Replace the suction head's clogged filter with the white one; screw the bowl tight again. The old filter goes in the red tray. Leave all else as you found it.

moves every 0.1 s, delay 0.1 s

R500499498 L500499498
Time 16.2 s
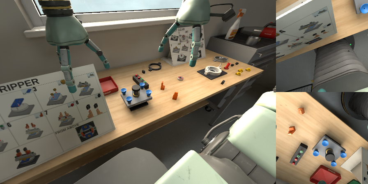C541 R545537349500600500417500444142t500418647i571541647m429541647e599491305 L460544327500600500583500556142t500582647i571459647m429459647e423500269 E466541

R500497498 L500497498
R500493498e498495502 L500494498e502496502
R500487498e498489502 L500488498e501490502
R499481498e499482503 L499482498e500483502
R499476498e499477503 L499476498e501478502
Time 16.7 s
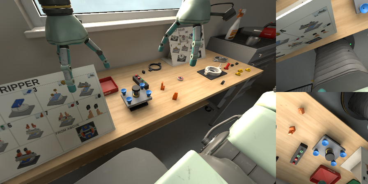C541 R546537349500600500417500444142t500418647i571541647m429541647e599491305 L460544327500600500583500556142t500582647i571459647m429459647e424500268 E466541

R499471499e497473502 L499471498e502474501
R500466499e496470500 L500466498e505471501
R500467498e496471500 L500468498e504472501
R500470498e498473501 L500471498e503474502
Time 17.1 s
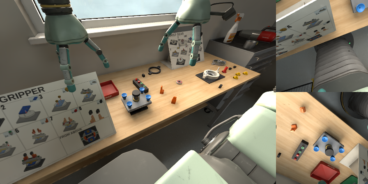C541 R545536349500600500417500444142t500418647i571541647m429541647e598490304 L460543327500600500583500556142t500582647i571459647m429459647e424500268 E466541

R500473498e499475502 L500474498e501476502
R500473499e499474502 L500473499e502476502
R500473498e498474502 L500472499e502475502
R500474498e499474502 L500473498e501475502
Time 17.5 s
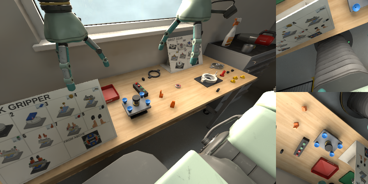C541 R546535349500600500417500444142t500418647i571541647m429541647e598490304 L460543327500600500583500556142t500582647i571459647m429459647e424499268 E466541

R499473498e499474503 L500473498e501475502
R499472498e499474503 L499473497e501474502
R499471498e498473502 L499472498e501474502
R500472498e498473502 L499472498e501474501
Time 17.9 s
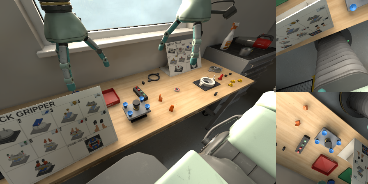C541 R545535349500600500417500444142t500418647i571541647m429541647e598490304 L460543327500600500583500556142t500582647i571459647m429459647e424499268 E466541

R500472498e499473502 L500473498e502475502
R500472498e498474502 L500472498e502474502
R500473498e499474503 L500473498e502475502
R500472498e498473502 L500472498e502475502
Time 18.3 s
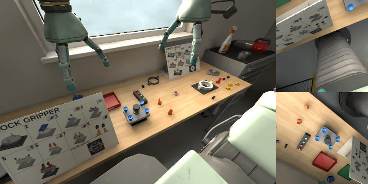C541 R546535349500600500417500444142t500418647i571541647m429541647e598490304 L460543327500600500583500556142t500582647i571459647m429459647e424499268 E466541

R500472498e498474502 L500473498e501475502
R499472498e498474502 L500473498e501476502
R499474498e499476503 L499475498e501476502
R499478498e500478505 L499479498e499479503
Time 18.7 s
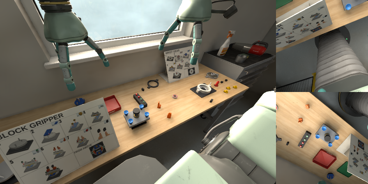C541 R546535349500600500417500444142t500418647i571541647m429541647e598490304 L460542327500600500583500556142t500582647i571459647m429459647e424499268 E466541

R500484498e501482505 L499484498e498483503
R500491498 L500490498
R500496498
hold
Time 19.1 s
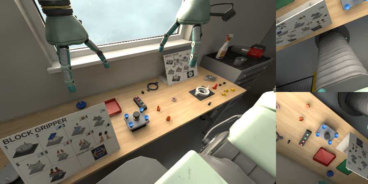C541 R545537349500600500417500444142t500418647i571541647m429541647e599491305 L460544327500600500583500556142t500582647i571459647m429459647e423500268 E466541

hold
hold
L500498497
hold
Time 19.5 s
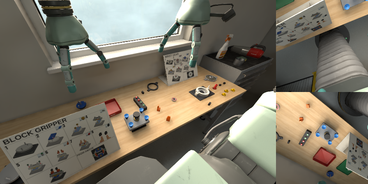C541 R546537349500600500417500444142t500418647i571541647m429541647e599491304 L460544327500600500583500556142t500582647i571459647m429459647e423500268 E466541

B502499496
B506497484
B512494467
B517491451
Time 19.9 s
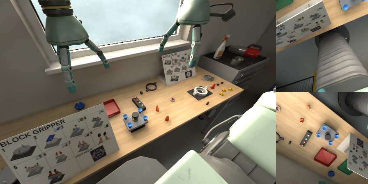C541 R546537350500600500417500444142t500418647i571541647m429541647e598491306 L460544327500600500583500556142t500582647i571459647m429459647e423500268 E466541

B522488439
B525486430
B527485425
B527485424
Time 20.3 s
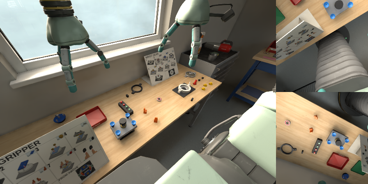C541 R546537350500600500417500444142t500418647i571541647m429541647e597491306 L460545328500600500583500556142t500582647i571459647m429459647e423500265 E466541

B526485427
B523487435
B519489447
B514493461
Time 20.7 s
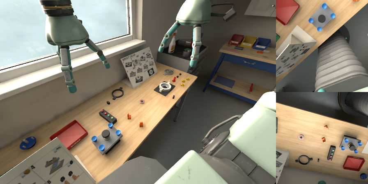C541 R546537349500600500417500444142t500418647i571541647m429541647e598491304 L460544327500600499583500556142t500582647i571459647m429459647e423500265 E466541

B508496478
hold
hold
hold
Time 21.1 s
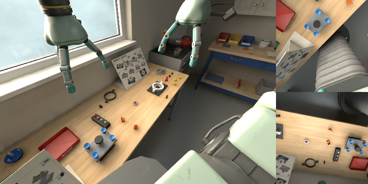C541 R545537348500600500417500444142t500418647i571541647m429541647e599490303 L460544326500600499583501556142t500582647i571459647m429459647e422500267 E466541

hold
hold
hold
hold
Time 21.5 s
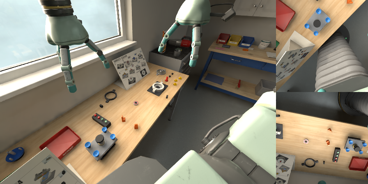C541 R546537349500600500417500444142t500418647i571541647m429541647e599491305 L460544327500600500583500556142t500582647i571459647m429459647e424500269 E466541

hold
hold
R499498496 E502500
L500499497 E517502
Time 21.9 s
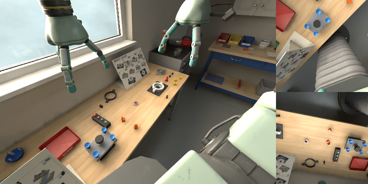C541 R545537349500600500417500444142t500418647i571541647m429541647e599491304 L460544327500600500583500556142t500582647i571459647m429459647e423500268 E466541

R500499499 E545506
E581512
E614517
E636520
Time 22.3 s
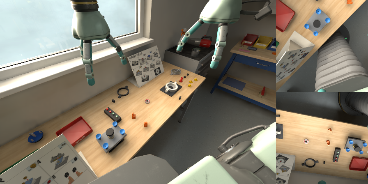C542 R567537340500600500408500461142t500418647i571541647m429541647e611490286 L479544334500600500592500539142t500582647i571459647m429459647e432500283 E477542

E644520
E636519
E613516
E577511
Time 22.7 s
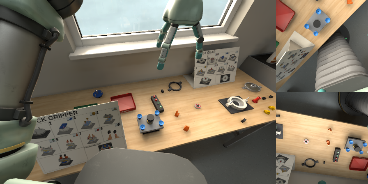C547 R616535290500600500401500517142t500418647i571541647m429541647e624489221 L539542332500600500599500484142t500582647i571459647m429459647e472498315 E509547

hold
hold
hold
hold
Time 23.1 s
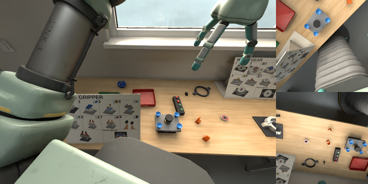C549 R626534267500600500407500536142t500418647i571541647m429541647e620488198 L559542324500600500593500464142t500582647i571459647m429459647e490498320 E521549

hold
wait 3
R501499497501501500500
R504501495502502500500
R508502492503504501500
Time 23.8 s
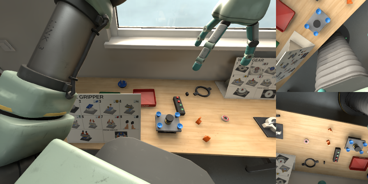C549 R627535266500600501407500537142t500418647i571541647m429541647e620488197 L559542324500600500593500464142t500582647i571459647m429459647e490498320 E521549

R512505489504506501500
R516507486505508502500
R519510484506509502500
R521514483507510503500
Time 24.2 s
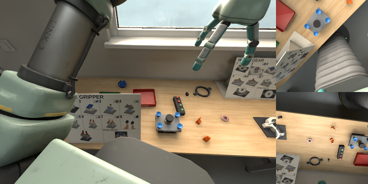C549 R631537263498600506410496543142t500418647i571541647m429541647e622493192 L559542324500600500593500464142t500582647i571459647m429459647e490498320 E521549

R523518484508511503500
R523523485509511504500e515536477
R522527488509511505500
R519532493509510506500
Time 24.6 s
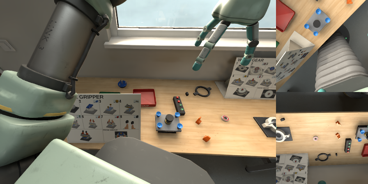C549 R640544258495599516417487554142t500418647i571541647m429541647e627504183 L559542324500600500593500464142t500582647i571459647m429459647e490498320 E521549

R516536499509509506500
R513539506509508507500e521555495
R508541514509508507500e522558503 L498499500
R503544522507507508500e522559511
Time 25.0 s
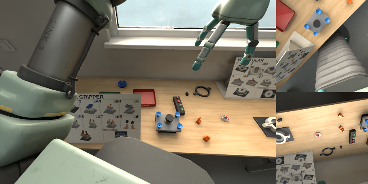C549 R646557259489595528425473560142t500418647i571541647m429541647e633521178 L559542324500600500593500464142t500582647i571459647m429459647e490498321 E521549

R497545530505506508500e521557519
R490547536502505509500e521554529
R483547539499504509500
R477546540496503508500e516543543 Le502501499
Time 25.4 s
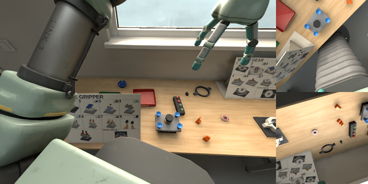C549 R645573270481592535433462564142t500418647i571541647m429541647e640541183 L559542324500600500593500464142t500582647i571459647m429459647e490498321 E521549

R474544539493503507500e514537545
R472540538491503505500e511528547
R469537536489503503500e509521550
R470532532489502500500e506514549
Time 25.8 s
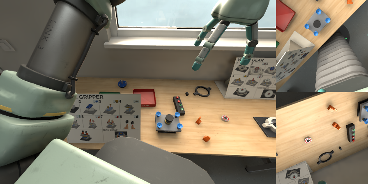C549 R636589283475593528439462570142t500418647i571541647m429541647e645554197 L559542324500600500593500464142t500582647i571459647m429459647e489498320 E521549

R470528530489502498500e504508548
R472523527490501496500e502503547
R473519525490501494500e500500546
R476515522491501493500e498498545
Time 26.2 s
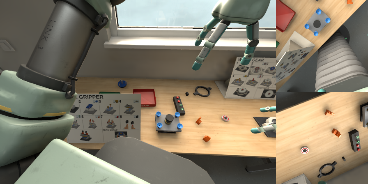C549 R627599293477596515440474575142t500418647i571541647m429541647e647557214 L559541324500600500593500464142t500582647i571459647m429459647e490497320 E521549

R479512520492501492500e497493542
R483509517493501491500e496491538
R486507514494501491500e496490532
R488504511495501491500e495490530
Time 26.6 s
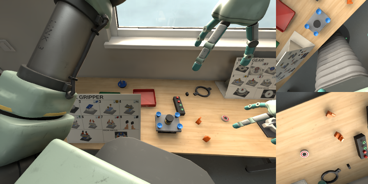C549 R620604300487599506439487578142t500418647i571541647m429541647e646555228 L559542323500600500593500464142t500582647i571459647m429459647e490497320 E521549

R490503509496501492500e495490526
R492501507497500493500e496491521
R494501505498500494500e496493516
R496499504499500495500e496493512
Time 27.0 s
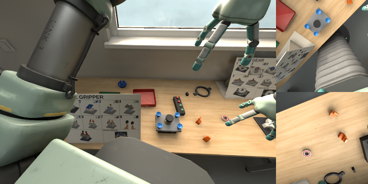C549 R618606303496600501438497579142t500418647i571541647m429541647e645552237 L559542323500600500593500464142t500582647i571459647m429459647e490497320 E521549

hold
hold
hold
hold
hold
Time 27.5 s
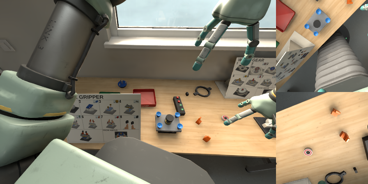C549 R618606304500600500438500579142t500418647i571541647m429541647e644550239 L559542323500600500593500464142t500582647i571459647m429459647e490497320 E521549

hold
hold
R497498499
R497497499
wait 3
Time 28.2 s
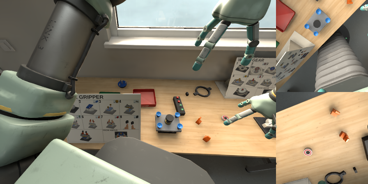C549 R617606304500600500439500579142t500418647i571541647m429541647e644550239 L559542323500600500593500464142t500582647i571459647m429459647e490497320 E521549

Rt500502500i499499500m501499500 L487505502500501500500t500498500i498501500m502501500
R496499500500501500500t500510500i492495500m508495500 L476512507500503500500t500490500i491505500m509505500
R486502503t500512500i490494500m510494500 L461521512500505500500t500488500i490506500m510506500
R472504508500502500500t500511500i491495500m509495500 L452526515500506500500t500489500i490506500m510506500
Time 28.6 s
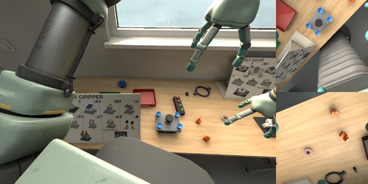C549 R617606305500600500439500579136t500424647i566538647m434538647e644550240 L554544325500600500593500462136t500576647i565462647m435462647e486498322 E521549

R456508512500503499500t500507499i491495499m509495499 L446529517500506500500t500492500i491505500m509505500
R445510515500504499500t500506500i491495500m509495500 L445529518500507500500t500494500i490506500m510506500
R440512516500504500500t500505500i491495500m509495500 L446529517500507500500t500495500i490506500m510506500
R439512517500504500500t500506500i490494500m510494500 L448529516500507500500t500495500i490505500m510505500
